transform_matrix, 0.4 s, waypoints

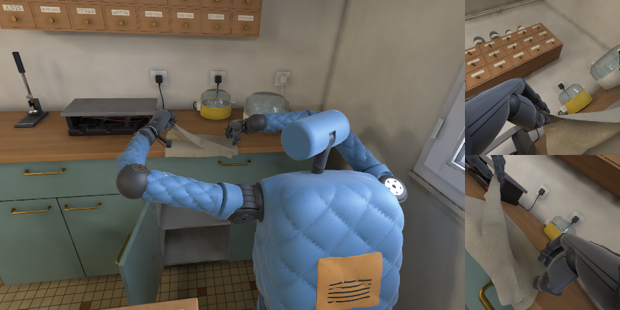R 602 213 904, 32 11 -94, 89 29 34, 30, tips 17 24 123, 26 70 125, 6 70 124, -15 70 121. L 636 471 979, 77 -33 -54, -49 22 -84, 0, tips 16 -37 124, 24 -50 125, 6 -48 125, -13 -48 121. Camera -451 408 1462, 84 -16 -51, -16 -99 5
right matrix: -0.308 0.894 0.324 0.602 0.951 0.289 0.107 0.213 0.002 0.342 -0.940 0.904; gripper: 0.030; thumb: 0.017 0.024 0.123; index: 0.026 0.070 0.125; middle: 0.006 0.070 0.124; ring: -0.015 0.070 0.121
left matrix: -0.398 -0.495 0.773 0.636 -0.918 0.218 -0.333 0.471 -0.004 -0.841 -0.541 0.979; gripper: 0.000; thumb: 0.016 -0.037 0.124; index: 0.024 -0.050 0.125; middle: 0.006 -0.048 0.125; ring: -0.013 -0.048 0.121

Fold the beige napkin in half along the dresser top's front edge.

right matrix: -0.309 0.894 0.326 0.602 0.951 0.290 0.106 0.214 0.001 0.343 -0.939 0.901; gripper: 0.035; thumb: 0.016 0.019 0.124; middle: 0.006 0.070 0.125
left matrix: -0.321 -0.394 0.861 0.581 -0.947 0.135 -0.291 0.488 -0.002 -0.909 -0.417 0.950; thumb: 0.018 -0.053 0.119; index: 0.023 -0.041 0.121; middle: 0.006 -0.044 0.123; ring: -0.012 -0.049 0.121
